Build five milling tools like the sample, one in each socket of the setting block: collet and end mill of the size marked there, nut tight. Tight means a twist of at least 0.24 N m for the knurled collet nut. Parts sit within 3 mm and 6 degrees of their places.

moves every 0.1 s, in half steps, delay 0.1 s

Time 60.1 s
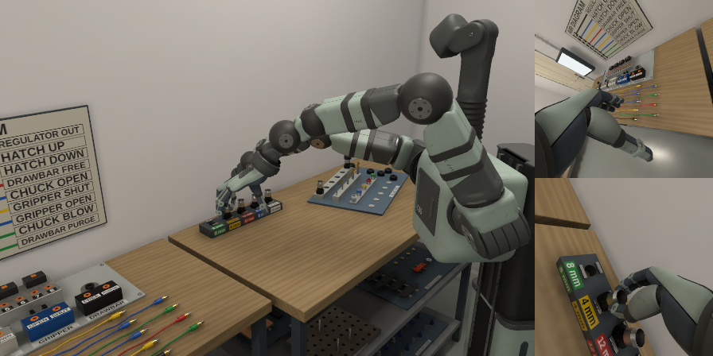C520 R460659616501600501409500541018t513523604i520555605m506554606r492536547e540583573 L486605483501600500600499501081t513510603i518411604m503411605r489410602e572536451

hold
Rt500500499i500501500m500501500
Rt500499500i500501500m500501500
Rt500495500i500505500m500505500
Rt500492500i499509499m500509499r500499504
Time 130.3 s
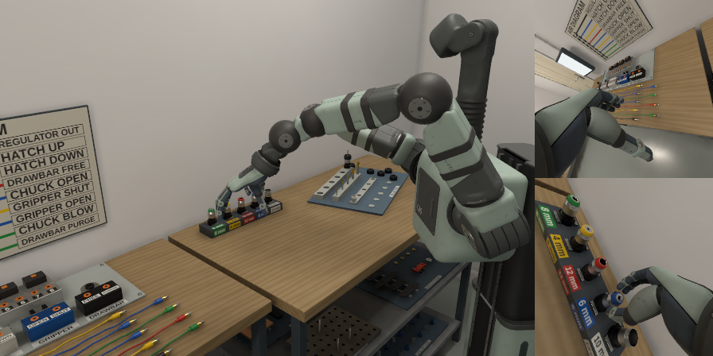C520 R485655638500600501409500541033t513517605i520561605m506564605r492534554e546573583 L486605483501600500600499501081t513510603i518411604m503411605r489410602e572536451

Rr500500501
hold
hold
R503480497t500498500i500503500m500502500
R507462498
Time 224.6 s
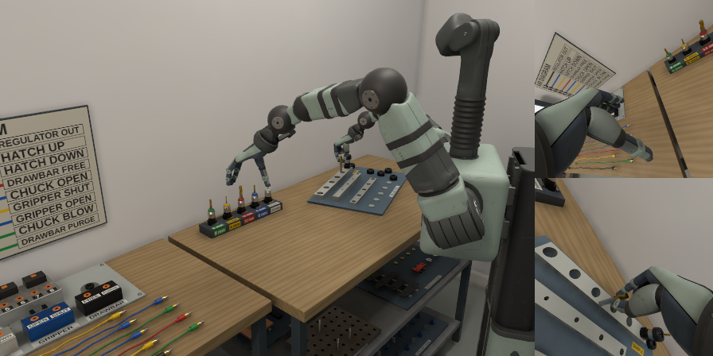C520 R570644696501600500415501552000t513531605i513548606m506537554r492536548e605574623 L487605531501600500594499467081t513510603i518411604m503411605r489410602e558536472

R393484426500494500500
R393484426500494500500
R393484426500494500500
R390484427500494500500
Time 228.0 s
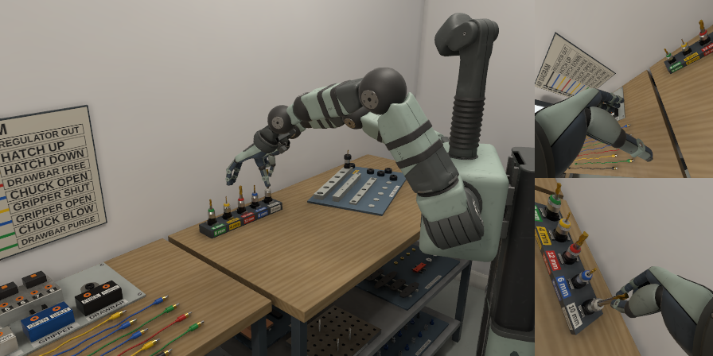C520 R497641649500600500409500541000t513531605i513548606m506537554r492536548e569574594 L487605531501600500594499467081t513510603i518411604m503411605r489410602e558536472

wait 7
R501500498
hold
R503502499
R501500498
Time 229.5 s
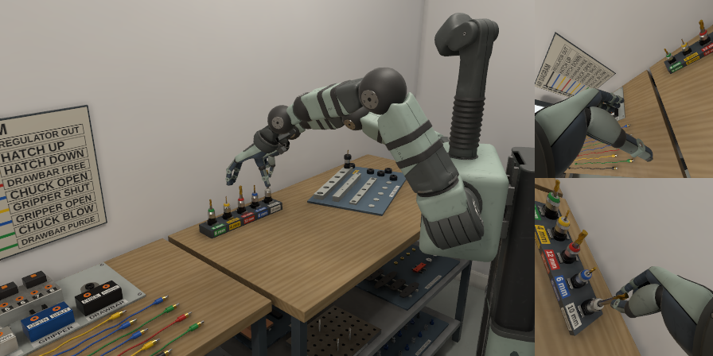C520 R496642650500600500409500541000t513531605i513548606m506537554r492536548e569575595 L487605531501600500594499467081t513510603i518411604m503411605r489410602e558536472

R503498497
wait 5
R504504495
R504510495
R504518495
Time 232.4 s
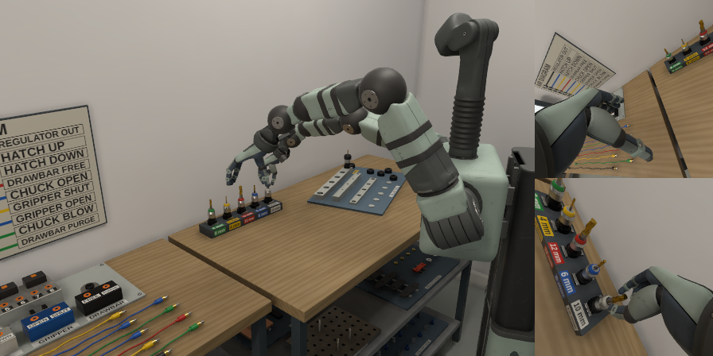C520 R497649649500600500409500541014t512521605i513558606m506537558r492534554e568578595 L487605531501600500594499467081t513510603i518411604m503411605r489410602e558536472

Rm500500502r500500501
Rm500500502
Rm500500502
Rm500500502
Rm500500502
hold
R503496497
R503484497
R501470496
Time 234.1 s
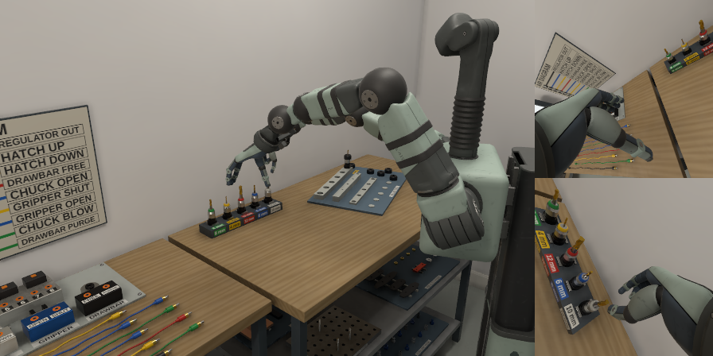C520 R496637649501600500409500541014t512521605i513558606m505537562r492534555e570572595 L487605531501600500594499467081t513510603i518411604m503411605r489410602e558536472

hold
Rt500496501i500505501m500500504
Rt500487501i500515501m499503518
Rt500477500i502523500m498521536
Rt501474498i506523498m497546537
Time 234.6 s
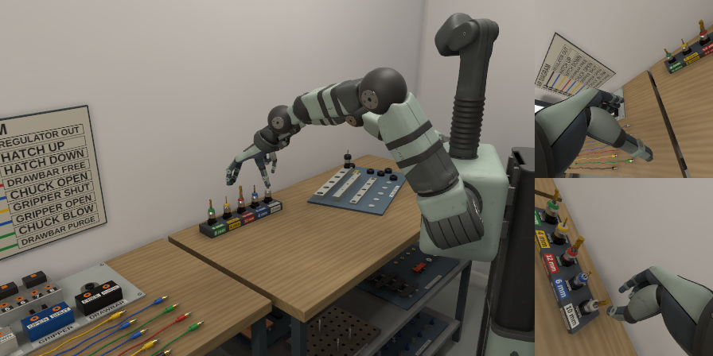C520 R497637649500600500409500541021t512516605i513564607m505536569r492534555e570572595 L487605531501600500594499467081t513510603i518411604m503411605r489410602e558536472

Rt501481497i505516497m501544522
Ri505508498m502532506
Rt500496499m502515500
hold
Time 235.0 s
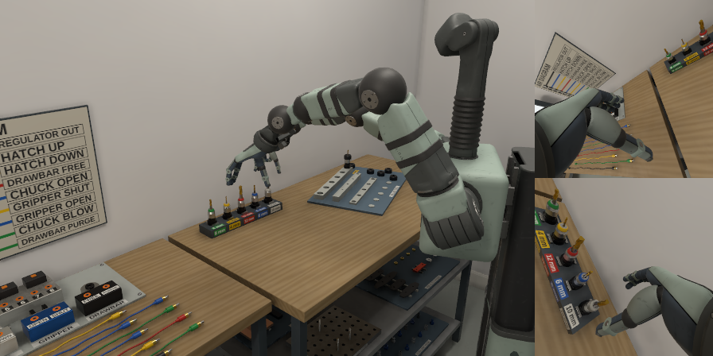C520 R497637649500600500409500541081t513491603i518588605m504583605r492534555e570572595 L487605531501600500594499467081t513510603i518411604m503411605r489410602e558536472

hold
R521500505500502500500t500508501i500498501m500497500
R545504516500506500500t500511501i500494501m500493500
R576510531500512500500t500513501i500491501m500490500e506480494
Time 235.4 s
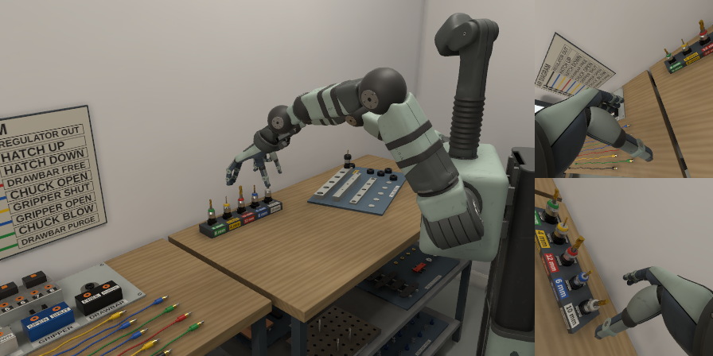C520 R498637650500600500409500541081t513491604i520589604m505589605r492534555e570572595 L487605531501600500594499467081t513510603i518411604m503411605r489410602e558536472

R600514542500516500500t500511500i500490500m500490500e510480497
R614516551500518500500t500511500i500491500m500489500
R620518555501520498500t500506500i500490500m500489500
R622520556501520498500t500504500i500495500m500495500
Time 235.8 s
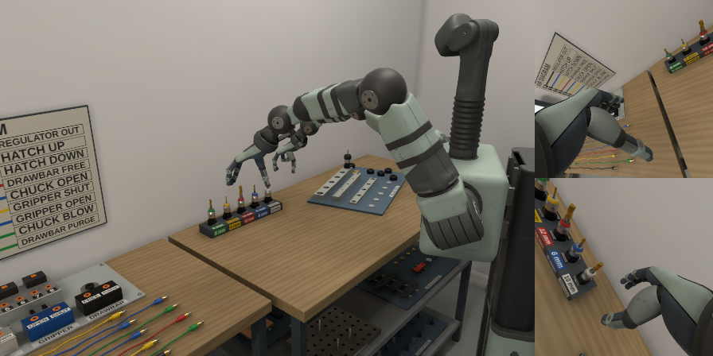C520 R516640659500600500414500550057t513507604i520576605m505576605r492534555e573566594 L487605531501600500594499467081t513510603i518411604m503411605r489410602e558536472

R621518553500518500500i500496500m500495500
R623518554500518500500t500502500i500501500m500499500
R621518553500520500500t500506500i500498500m500497500r500500499
R623520554500520500500t500501500i500497500m500499500r500500501
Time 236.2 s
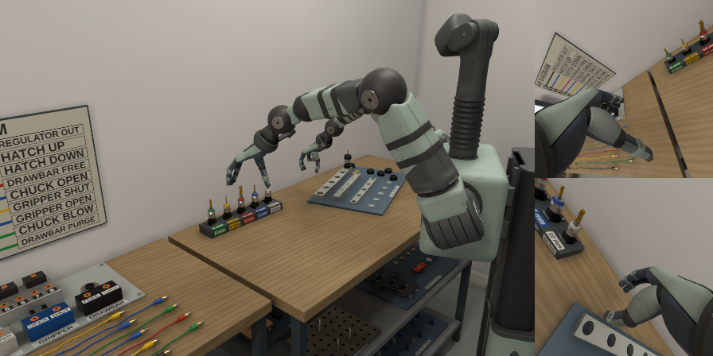C520 R541644671501600500421500561047t513511604i520571605m505569605r492534555e579563600 L487605531501600500594499467081t513510603i518411604m503411605r489410602e558536472

R620518555500518500500t500502500i500498500m500498500r500500501
R622518556501518498500t500498500i500498500m501500500
R620518555501520498500t500498500
R620518555500520500500
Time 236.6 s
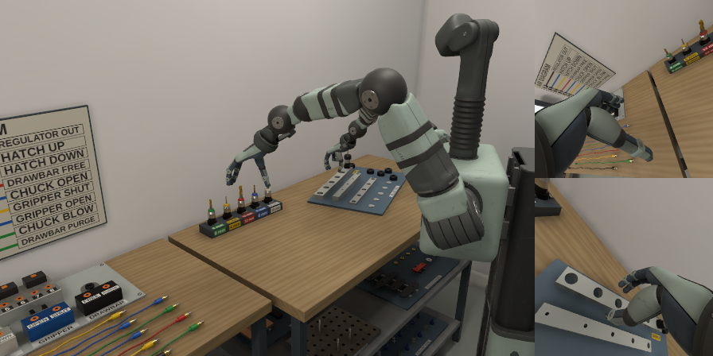C520 R567649683501600500430501572042t513513604i520568605m505567605r492534556e589564610 L487605531501600500594499467081t513510603i518411604m503411605r489410602e558536472

R619516555502518501500e557528550
R621518553502518501500e560532547
R623518554500520500500
R620520555500520500500
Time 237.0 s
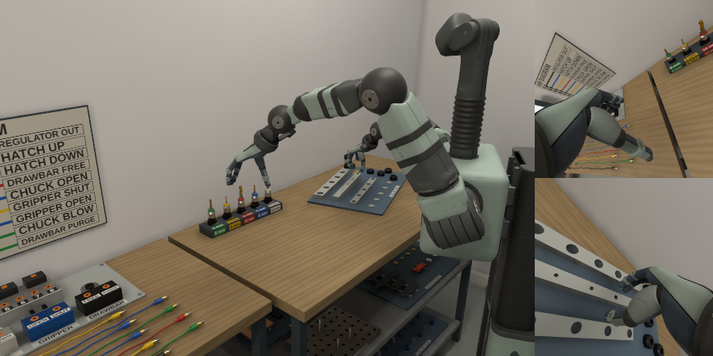C520 R592653695501600500441500581044t513511604i520568605m506568605r492534556e601569620 L487605531501600500594499467081t513510603i518411604m503411605r489410602e558536472

R620518555500520500500
R619518555500520500500
R617518552502518501500
R601520544502516501500
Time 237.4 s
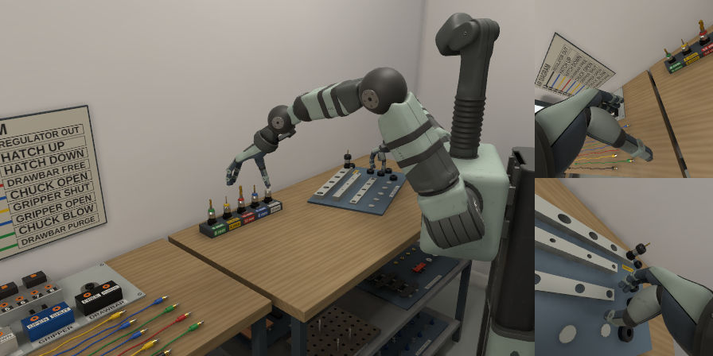C520 R617657707501600499453501588044t513511604i520568605m506568605r492534556e619578628 L487605531501600500594499467081t513510603i518411604m503411605r489410602e558536472

R579520534501512498500
R548522521501508498500
R521522507
R504514499
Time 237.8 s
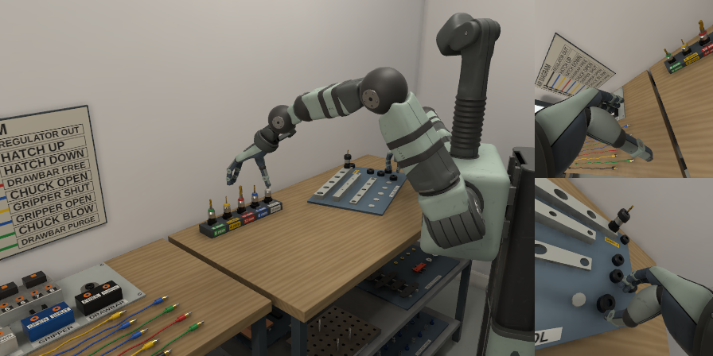C520 R634662715501600499461501592044t513511604i520568605m506568605r492534556e634589631 L487605531501600500594499467081t513510603i518411604m503411605r489410602e558536472

R501504496502500501500
hold
hold
hold
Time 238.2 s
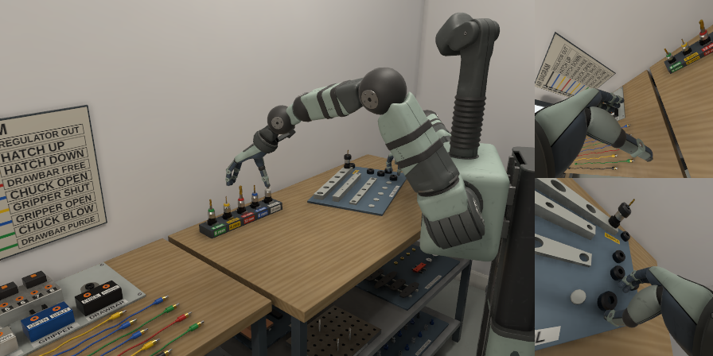C520 R635664716501600500462501592044t513511604i520568605m506568605r492534556e636591631 L487605531501600500594499467081t513510603i518411604m503411605r489410602e558536472

hold
R498496495
hold
R498498495
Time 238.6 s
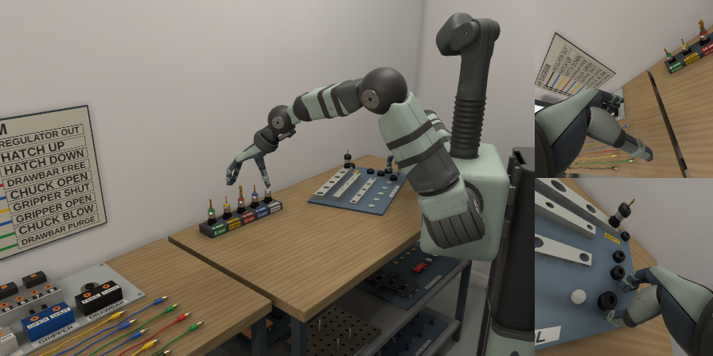C520 R635664716501600500462500592044t513511604i520568605m506568605r492534556e635591631 L487605531501600500594499467081t513510603i518411604m503411605r489410602e558536472

R499498496
hold
hold
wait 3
R501512496
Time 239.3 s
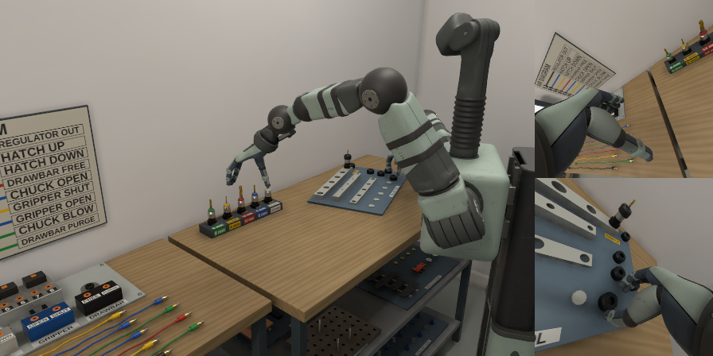C520 R634664716501600500462500592044t513511604i520568605m506568605r492534556e635591631 L487605531501600500594499467081t513510603i518411604m503411605r489410602e558536472

R501528496
R503532497
R501526496
R501514496
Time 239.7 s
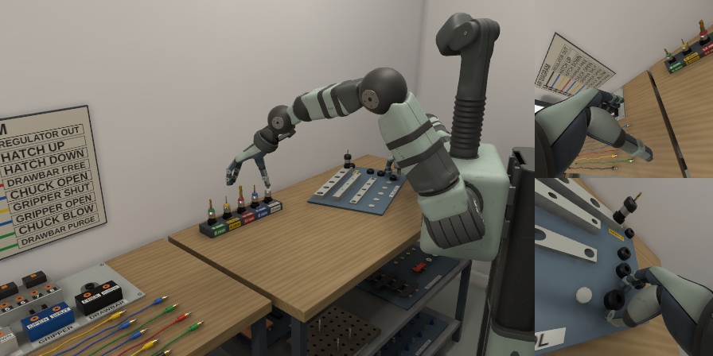C520 R634670716501600500462501592044t513511604i520568605m506568605r492534556e636594631 L487605531501600500594499467081t513510603i518411604m503411605r489410602e558536472

hold
Rm499500500
Rt500502500i500498500m499498500
Rt500505500i500495500m500495500
Ri500495500m500495500
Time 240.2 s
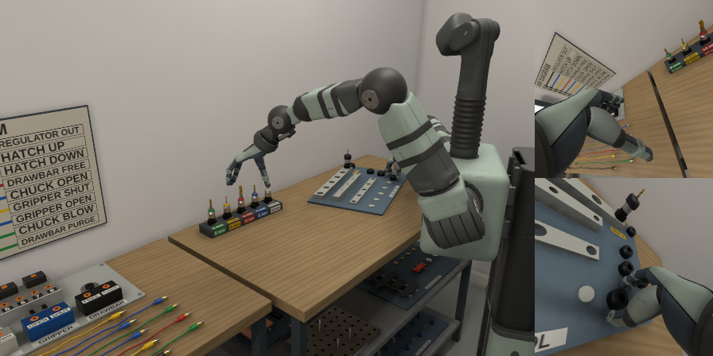C520 R634671716501600500462500592042t513512604i520566606m505567605r492534556e637596631 L487605531501600500594499467081t513510603i518411604m503411605r489410602e558536472

Rt500505500i500495500m500495500
Rt500504500i500495500m500495500
Rt499500500i500499500m500499500
Rt500509498i500495499m500496499r500500499
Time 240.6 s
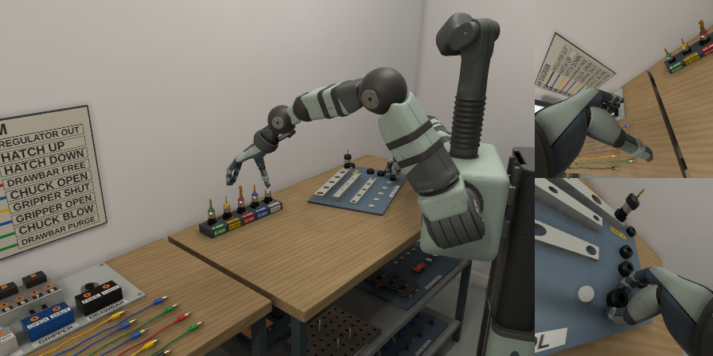C520 R634671716501600500462500592032t513517605i520561606m505561605r492534556e637596631 L487605531501600500594499467081t513510603i518411604m503411605r489410602e558536472

Rt502520495i499490498m500491497r500500497
Rt503528490i498485496m499487495
Rt502524492i498487496r500500497
Rt502522493m500488496
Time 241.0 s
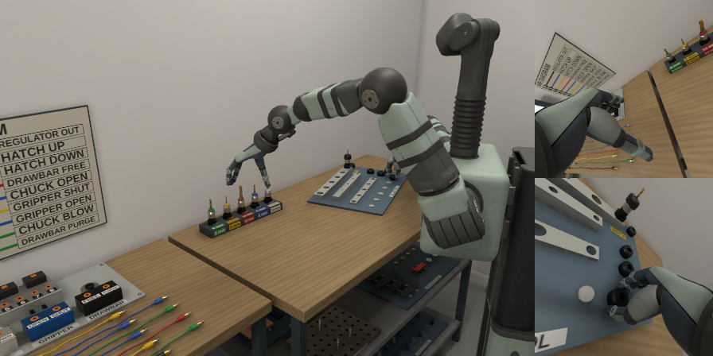C520 R634672716501600500462500592026t513520604i520559605m505559605r492534553e637596631 L487605531501600500594499467081t513510603i518411604m503411605r489410602e558536472

Rt501518495i499489497m501490497r500500498
Rt501515496i499491498m501492498r500500498
Rt501512498i499493499m500494499r500500498
Rt500508498i499495499m500496499r500500498
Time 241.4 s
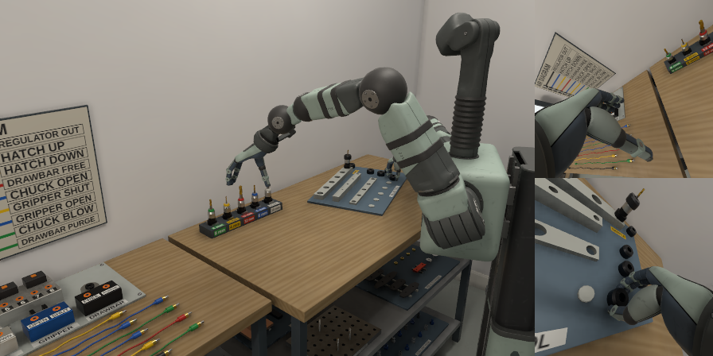C520 R635672716501600500462500592027t513520604i520559605m505559605r492534551e637596631 L487605531501600500594499467081t513510603i518411604m503411605r489410602e558536472

Rt500506499i500496499m500497499r500501498
R500496494t500504499i500497499
Rm500498499r500501500
Rt501507499i499496500m500497499
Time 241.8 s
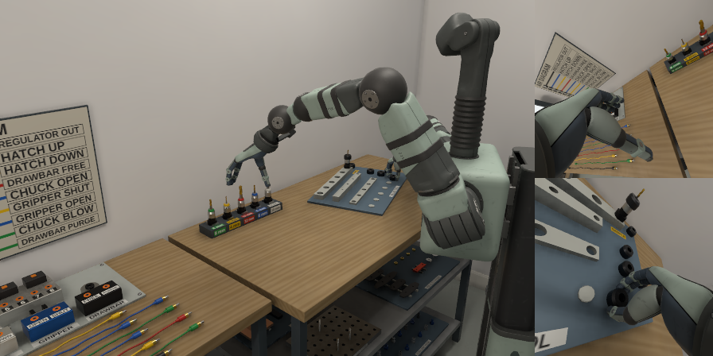C520 R634671716501600500462500592028t512518604i520559605m505559605r492535548e637596631 L487605531501600500594499467081t513510603i518411604m503411605r489410602e558536472

Rt501511498i499495499m500495499r500501500
Rt501514497i499493499m500494498r500501499
R501484496t501512498i499494499
R501462496t501510498m500495499
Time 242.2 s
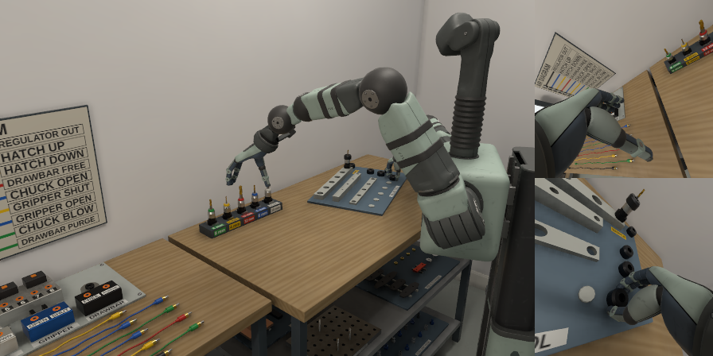C520 R634671716501600500462501592027t512519604i520559605m505559605r492536548e636596631 L487605531501600500594499467081t513510603i518411604m503411605r489410602e558536472

R499430496t501508498i499495499m500496499r500500499
R501398496t501507499i499496499m500497499
R502378494t500505499i499497499m500498499r500500501
R502376494
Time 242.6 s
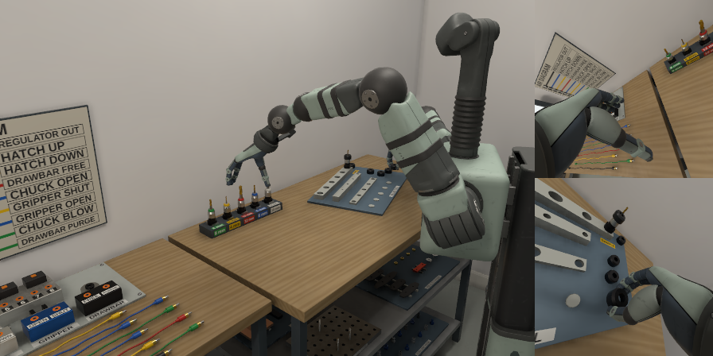C520 R634656716501600500462500592028t513518604i520559605m505559605r492536547e634588630 L487605531501600500594499467081t513510603i518411604m503411605r489410602e558536472

R502396494r500499502
R503428497t501509498i500496499m500496499
R503460497t501511498i500494499m500495499r500500499
R501482498t501512498
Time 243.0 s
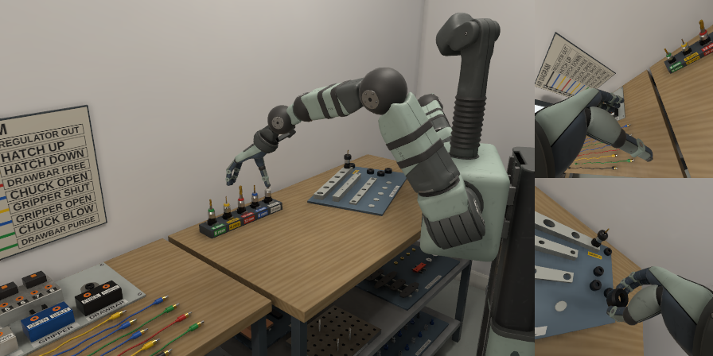C520 R635637716501600500462500592028t512519604i520559605m505559605r492535549e635577628 L487605531501600500594499467081t513510603i518411604m503411605r489410602e558536472

Ri499494499
Rt501510498r500501499
Rt501508498i499495499m500496499
Rt501505499i499496499m500497499
Rt501504499i499497499m500498499r500499501
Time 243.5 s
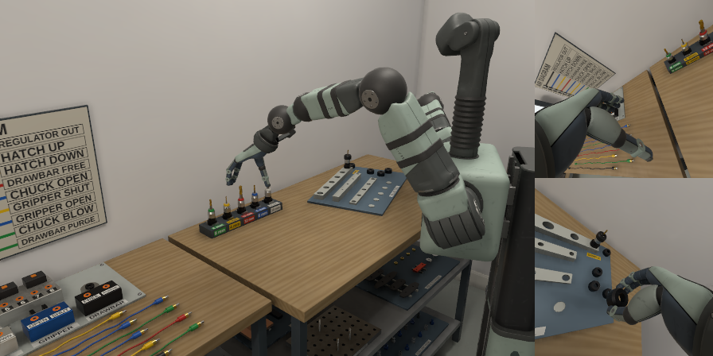C520 R634636716501600500462501592028t513519604i520559605m505559605r492536547e636577628 L487605531501600500594499467081t513510603i518411604m503411605r489410602e558536472

Rr500499502
Rt500507499m500497499
Rt500511498i499495499m500495499
Rt501515496i499493498m500493498r500500499
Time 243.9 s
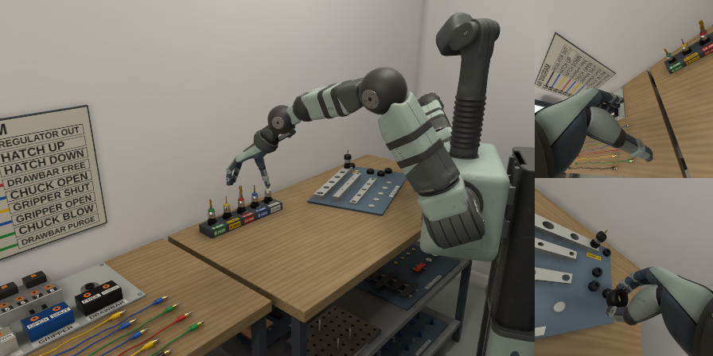C520 R634636716501600500462501592028t513518604i520559605m505559605r492535549e636577628 L487605531501600500594499467081t513510603i518411604m503411605r489410602e558536472

Ri499492499
R501498496t501513497i499493499m500494498r500501498 B500500501
Rt501512498 B502504509
Rt501511498i499494499m500495499 B507510525
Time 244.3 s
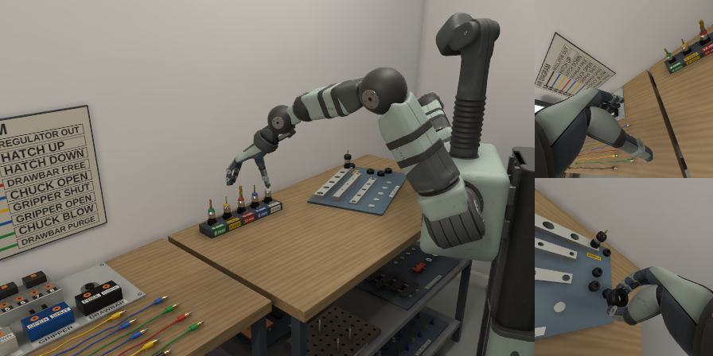C520 R633636716501600500461501592027t513519604i520559605m505559605r492536547e634577628 L487605530501600499595499468081t513510603i518411604m503411605r489410602e558536471

R496494492t501509498i499495499 B511516542
Rt500508499i499496499m500496499 B514522557
Rt500506499m500497499r500500501 B516526565
Rt500505499i500497499m500498499r500499502 B517527568
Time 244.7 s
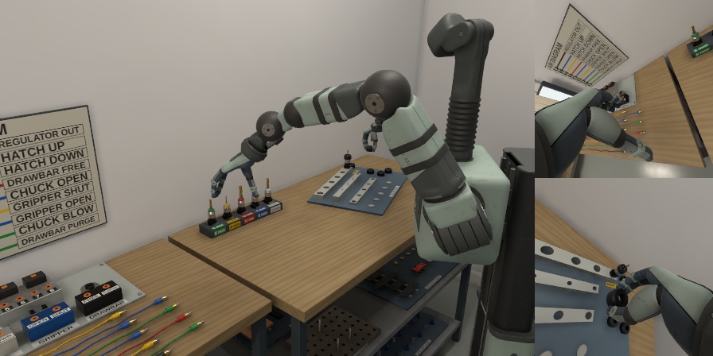C520 R592636708501600500448501585028t512518605i520559605m505559605r492536547e607576621 L476605502501600500598499482081t513510603i518411604m503411605r489410602e555536454

Rt500504499 B516525564
Ri500498500r500499502 B514522556
Rt501507499i499497500m500497499r500499502 B510516541
Rt501512498i499494499m500495499r500500501 B506509525
